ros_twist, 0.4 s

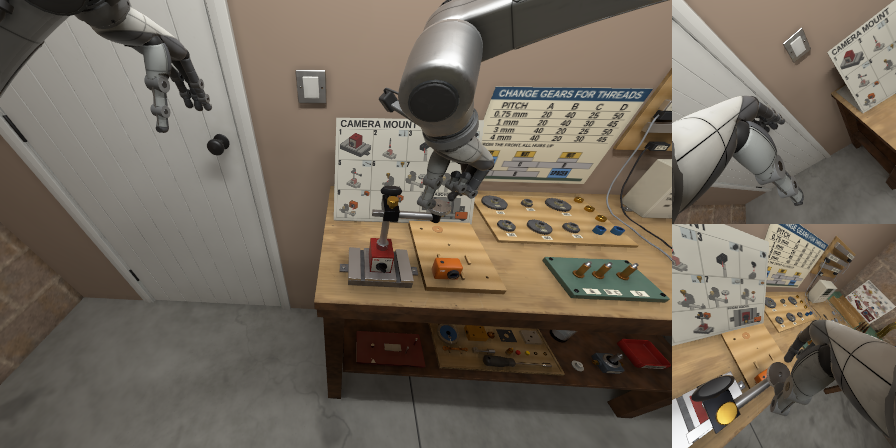R 524 -165 223, 0 5 -100, 50 -86 -4, 23, tips 15 24 122, 17 77 123, 7 48 68, -11 47 60. L 586 292 353, 0 0 -100, -100 0 0, 104, tips 9 10 133, 25 -112 135, 7 -113 135, -11 -113 131. Base. Camera 141 6 485, 77 4 -64, 5 -100 0

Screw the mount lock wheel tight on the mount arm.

right_twist: {linear: {x: 0.000, y: 0.001, z: 0.031}, angular: {x: -0.10, y: 0.00, z: 0.00}}
right_gripper: {position: 0.030}
right_thumb: {thumb_x: -0.003, thumb_y: -0.009, thumb_z: 0.000}
right_index: {index_x: -0.002, index_y: 0.013, index_z: 0.000}
right_middle: {middle_x: 0.000, middle_y: -0.004, middle_z: 0.029}
right_ring: {ring_x: 0.000, ring_y: -0.005, ring_z: 0.022}
left_twist: {linear: {x: 0.000, y: 0.001, z: 0.000}, angular: {x: 0.00, y: 0.00, z: 0.00}}
left_gripper: {position: 0.104}
left_thumb: {thumb_x: 0.000, thumb_y: 0.000, thumb_z: 0.000}
left_index: {index_x: 0.000, index_y: 0.000, index_z: 0.000}
left_middle: {middle_x: 0.000, middle_y: 0.000, middle_z: 0.000}
left_ring: {ring_x: 0.000, ring_y: 0.000, ring_z: 0.000}
cmd_vel: {linear: {x: 0.000, y: 0.000}, angular: {z: 0.000}}
